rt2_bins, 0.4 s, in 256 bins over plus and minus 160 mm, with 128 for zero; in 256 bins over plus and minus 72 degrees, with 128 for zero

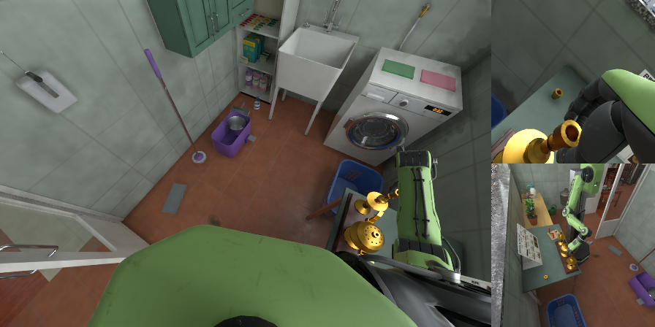R 426 -549 302, -8 0 -100, -17 -98 1, 32, tips 15 23 124, 24 70 125, 7 70 125, -10 40 66. Base. Camera 113 12 932, 47 9 -88, 18 -98 0

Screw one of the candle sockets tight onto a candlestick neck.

0 129 129 128 129 143 171 223 127 128 128 128 127 128 128 127 128 128 128 128 128 128 128
